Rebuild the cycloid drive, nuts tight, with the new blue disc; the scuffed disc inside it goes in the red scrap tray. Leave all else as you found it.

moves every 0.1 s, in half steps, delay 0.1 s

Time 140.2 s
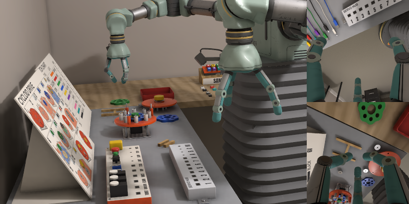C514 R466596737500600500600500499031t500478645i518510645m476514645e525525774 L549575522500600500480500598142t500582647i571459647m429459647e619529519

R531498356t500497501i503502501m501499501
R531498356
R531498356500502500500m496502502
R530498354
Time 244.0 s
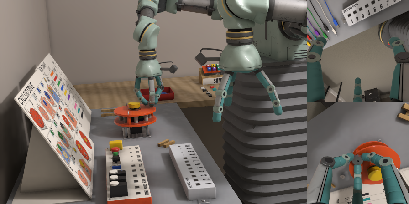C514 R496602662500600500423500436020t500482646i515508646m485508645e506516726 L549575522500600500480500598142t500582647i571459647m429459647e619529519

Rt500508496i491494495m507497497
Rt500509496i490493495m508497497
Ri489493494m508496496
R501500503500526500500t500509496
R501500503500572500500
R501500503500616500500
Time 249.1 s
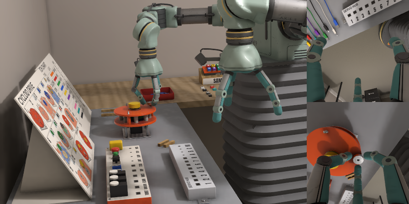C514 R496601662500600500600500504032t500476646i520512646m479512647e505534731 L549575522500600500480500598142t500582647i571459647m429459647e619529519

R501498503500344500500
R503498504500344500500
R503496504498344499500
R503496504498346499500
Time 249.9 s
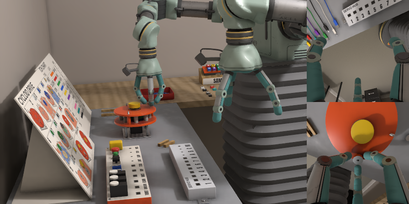C514 R496601662500600500482500598032t500476646i521512647m479512647e505523729 L549575522500600500480500598142t500582647i571459647m429459647e619529519

R501496503500344500500
R502496501500344500500
R501496503498344499500
R503498504500346500500
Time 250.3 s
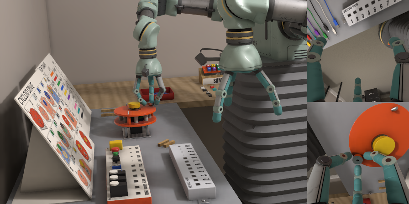C514 R496601662500600500414500551032t500476646i521512647m479512647e506519728 L549575522500600500480500598142t500582647i571459647m429459647e619529519

R501498503498346499500
R501498503500354500500
R502496501500392500500
hold
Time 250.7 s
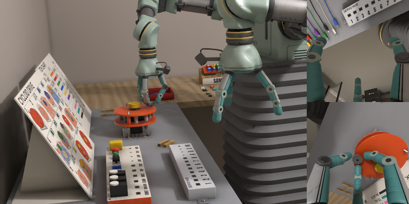C514 R496601662500600500405500469032t500476646i521512647m479512647e506516727 L549575522500600500480500598142t500582647i571459647m429459647e619529519

R504496502500474500500
hold
hold
R501498503
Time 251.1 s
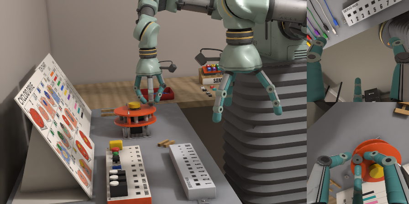C514 R496600662500600500417500445032t500476646i521512647m479512647e506515726 L549575522500600500480500598142t500582647i571459647m429459647e619529519

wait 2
R502500501t500504500i496498500m504497500
hold
R501502503i496498500m504497500
R503504504500504500500t500504501i496498500m504498500
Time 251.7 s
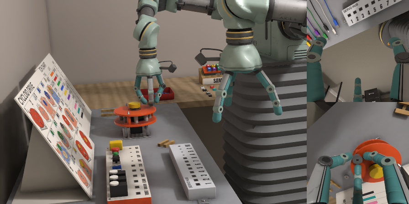C514 R496601662500600500417500445026t500479646i518510647m482510647e506515726 L549575522500600500480500598142t500582647i571459647m429459647e619529519

R503504504500518500500
R503504504500540500500t500502499i497498498m504498498
R502502501500576500500t500505496i492495495m509494495
R502502501500610500500t500510494i486492492m514491491
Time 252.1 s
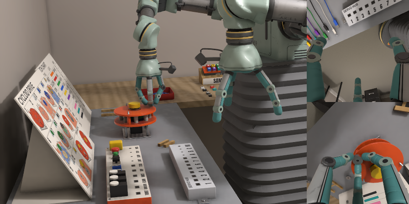C514 R496601662500600501412500452021t500481647i516509647m484510647e506516726 L549575522500600500480500598142t500582647i571459647m429459647e619529519

R502500501499634502500t500512494i484492491m516490490
R504500502499644502500t500513494i483491491m518489490
R502498501499648502500t500514493i482491490m518489489
R502498501500650500500t500513494
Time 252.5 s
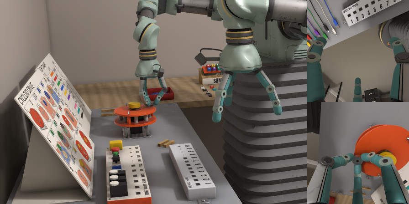C514 R496602662500600501401500515018t500482645i515508645m485508645e506518727 L549575522500600500480500598142t500582647i571459647m429459647e619529519

R502498501500650500500
R502498501500652500500
R502498501499652502500
R502498501499650502500
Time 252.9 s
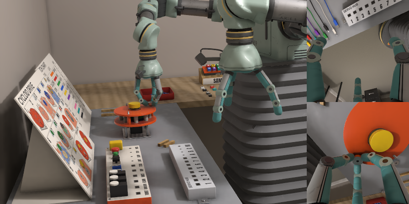C514 R496602662501600501444500583018t500482645i514509645m485508646e505522728 L549575522500600500480500598142t500582647i571459647m429459647e619529519

R500498500499650502500e497536510
R500498500499650502500
R500498500500652500500
R500498500500652500500
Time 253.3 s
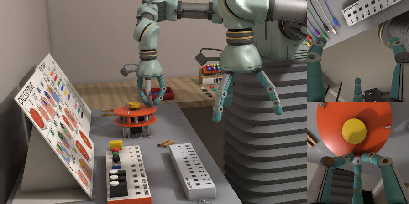C514 R496602662500600500524500597018t500483645i514509645m485508646e505527730 L549575522500600500480500598142t500582647i571459647m429459647e619529519

R499498502500652500500
R499498502499650502500
R499498502499650502500
R501498503499650502500i482489489m519490489
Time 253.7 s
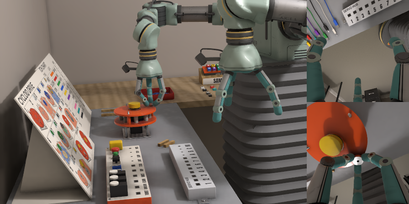C514 R496602662500600500588500547018t500483645i514509645m485508646e505532731 L549575522500600500480500598142t500582647i571459647m429459647e619529519

R501498503500652500500
R501498503500652500500
R501498503500652500500
R501498503500650500500
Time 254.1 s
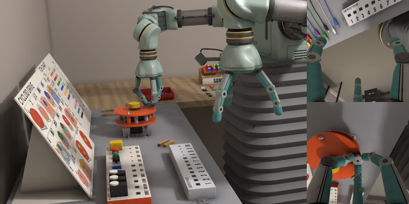C514 R496602662500600500594500467018t500483645i515508645m486508645e505538732 L549575522500600500480500598142t500582647i571459647m429459647e619529519

R501498503500650500500
R501498503500650500500
R501498503500650500500
R501498503500644500500i481491490m517490490
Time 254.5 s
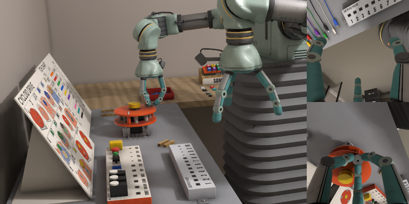C514 R496602662500600500539500408018t500482645i515508645m486508645e505544732 L549575522500600500480500598142t500582647i571459647m429459647e619529519

R502498501500606500500
hold
Rt500510495i484493491m514492492
Rt500508496i487495493m512494494
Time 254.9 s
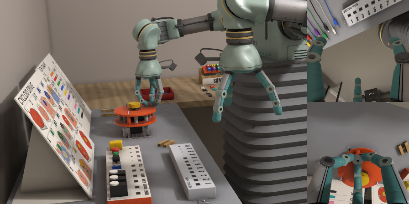C514 R496602662500600500476500403018t500482645i515508646m486508645e506549731 L549575522500600500480500598142t500582647i571459647m429459647e619529519

hold
hold
R503494504t500505498i493497497m506497497
R503488504500492500500t500501500i500500501m501500500
R503488504500454500500t500499500i501501500m499501500
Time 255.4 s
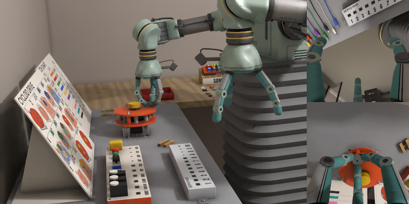C514 R496602662500600500473500404019t500481645i515508645m485508646e506549731 L549575522500600500480500598142t500582647i571459647m429459647e619529519

R502490501500408500500t500497500i502501500m498501500
R502492501500372500500i502501499m498501499
R501496503500354500500t500498500
R501498503500348500500i502501500m498501500
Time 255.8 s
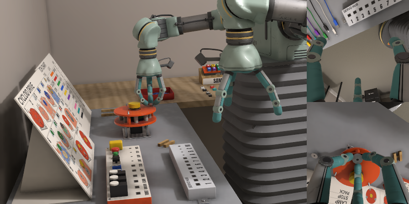C514 R496601662500600500512500401024t500479646i517510646m483510646e505545731 L549575522500600500480500598142t500582647i571459647m429459647e619529519

R501498503500346500500t500499500i503501500m497502500
R501498503498346499500t500498501i502502501m497502501
R503498504498346499500i502501501
R501496503498346499500i501501501
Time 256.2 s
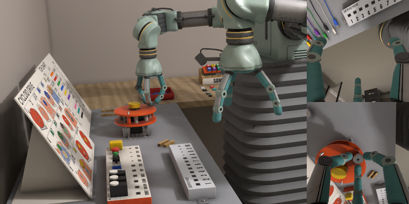C514 R496601662500600501582500443029t500478646i520511646m480511646e505538731 L549575522500600500480500598142t500582647i571459647m429459647e619529519

R501496503500346500500
R502496501500344500500
R502498501499344502500
R501498503500344500500
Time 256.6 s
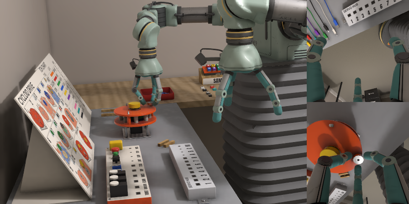C514 R496601662500600500597500525032t500476647i521512647m480512646e505532731 L549575522500600500480500598142t500582647i571459647m429459647e619529519

R503498504500346500500
R503496504500346500500
R504498502498346499500
R502498501498346499500
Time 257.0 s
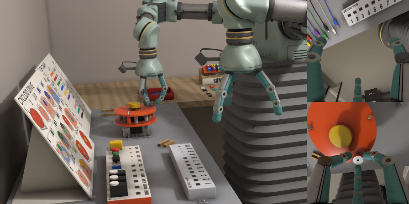C514 R496601662500600500545500589032t500476647i521512647m479512646e505527730 L549575522500600500480500598142t500582647i571459647m429459647e619529519

R501498503500346500500
R501496503500344500500
R501496503500344500500
R501498503500344500500
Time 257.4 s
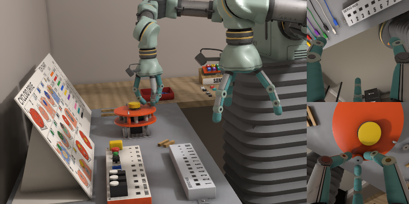C514 R496601662500600500462500593032t500476647i521512647m479512646e505522729 L549575522500600500480500598142t500582647i571459647m429459647e619529519

R501498503500346500500
R502498501500346500500
R503498504500346500500
R504498502500346500500
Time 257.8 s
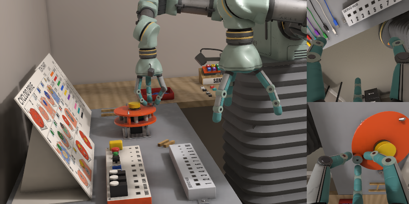C514 R496601662500600500405500532032t500476647i521512647m479512646e506518728 L549575522500600500480500598142t500582647i571459647m429459647e619529519

R501496503500354500500
R501496503500392500500
R501498503500438500500
hold
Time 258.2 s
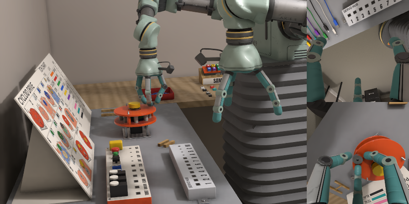C514 R496601662500600500411500455032t500476647i521512647m479512646e506515727 L549575522500600500480500598142t500582647i571459647m429459647e619529519

hold
hold
hold
Rt500505500i495497500m504498500
R502500501
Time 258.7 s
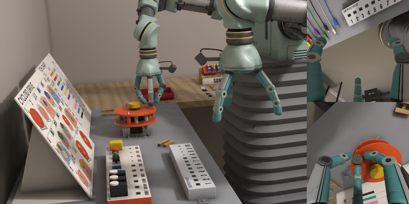C514 R496601662500600500416500445032t500476647i521512647m479512646e506515726 L549575522500600500480500598142t500582647i571459647m429459647e619529519

R502502501t500505500i495497500m504497500
R501504503500502500500t500502500i499499500m502499500
R501504503500518500500t500504498i495497497m505497498
R501504503500540500500t500509496i490494494m510494495
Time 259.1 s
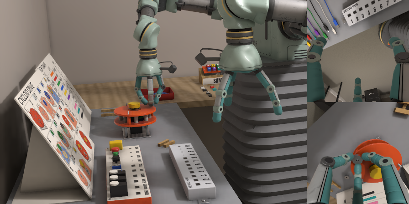C514 R496601662500600500416500446022t500480647i516509647m483510647e506515726 L549575522500600500480500598142t500582647i571459647m429459647e619529519

R501502503500576500500t500511494i486492492m513492492
R502502501500610500500i487493493m512493493
R502500501500634500500t500512494i486492492m513492492
R502500501500644500500t500511495i487493493m512493493
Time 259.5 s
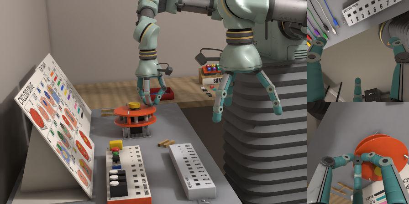C514 R496602662500600501403500477019t500482646i515508645m485509645e506517727 L549575522500600500480500598142t500582647i571459647m429459647e619529519

R502500501499648502500t500512495i485492492m514492492
R502500501499650502500t500514494i483491491m516490491
R502500501499650502500t500514493i483490490m517490490e495536509
R502500501500650500500
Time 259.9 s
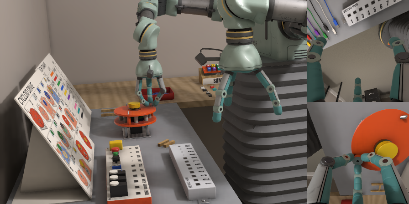C514 R496602662500600501416500554018t500483646i514509645m485509645e506520728 L549575522500600500480500598142t500582647i571459647m429459647e619529519

R501500503500650500500i483489490
R501500503500650500500
R501500503499650502500
R501498503499650502500
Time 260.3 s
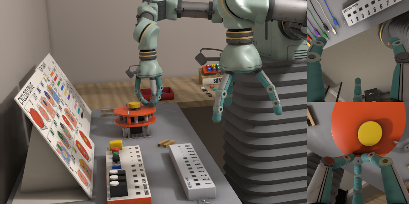C514 R496602662501600500483500599018t500483645i514509645m485509645e505525729 L549575522500600500480500598142t500582647i571459647m429459647e619529519

R502500501499650502500
R502500501500650500500
R502500501500650500500
R501498503500652500500
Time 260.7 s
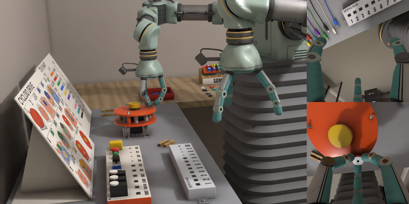C514 R496602662500600500561500579018t500483645i515509646m485509645e505530731 L549575522500600500480500598142t500582647i571459647m429459647e619529519

R501500503500650500500
R501500503500650500500
R502500501500650500500
R502498501500650500500
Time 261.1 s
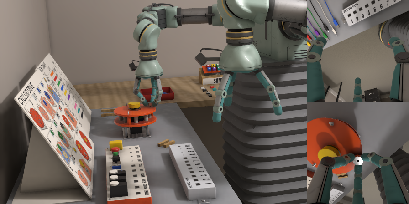C514 R496602662500600500600500509018t500483645i515508646m485509645e505535731 L549575522500600500480500598142t500582647i571459647m429459647e619529519

R502500501500650500500
R501500503499650502500
R501500503499652502500
R501500503500650500500
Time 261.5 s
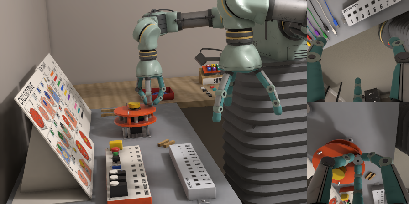C514 R496602662500600500574500432018t500483645i515508646m486509645e505541732 L549575522500600500480500598142t500582647i571459647m429459647e619529519

R502500501500650500500
R502500501500642500500
R502500501500604500500
R502500501500560500500
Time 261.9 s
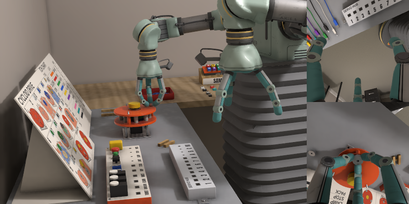C514 R496602662500600500500500400018t500483645i515508646m486509645e506548731 L549575522500600500480500598142t500582647i571459647m429459647e619529519

hold
hold
hold
hold
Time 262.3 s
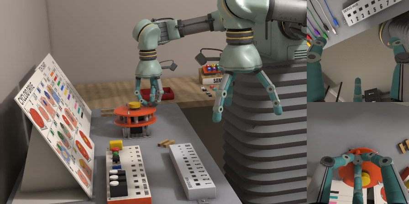C514 R496602662500600500474500403018t500483645i515508646m486508645e506550731 L549575522500600500480500598142t500582647i571459647m429459647e619529519

R502494501t500507497i490495495m508496496
R502488501500492500500t500499500i499500500m501500500
R502488501500452500500t500499500i501501500m499501500
R502490501499406502500t500498500i502501500m498501500
R503492504499370502500t500498499i503501499m498501499
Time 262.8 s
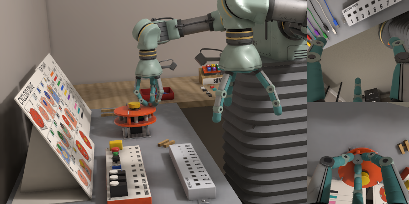C514 R496602662500600501480501402022t500480646i516509646m484509646e506549731 L549575522500600500480500598142t500582647i571459647m429459647e619529519

R503496504500352500500
R503496504500348500500t500499500
R501498503500346500500t500499501i502502501m498501501
R501498503500346500500t500498501i502502501m498501501
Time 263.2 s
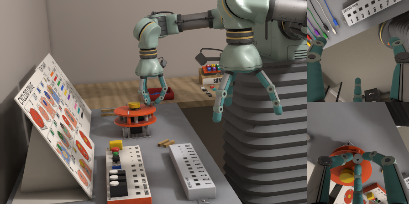C514 R496601662500600500553500415026t500479645i519510645m483510645e505542731 L549575522500600500480500598142t500582647i571459647m429459647e619529519

R501498503500346500500m497501502
R501496503500346500500m498501501
R502496501500346500500t500499501m498501501
R502496501500344500500
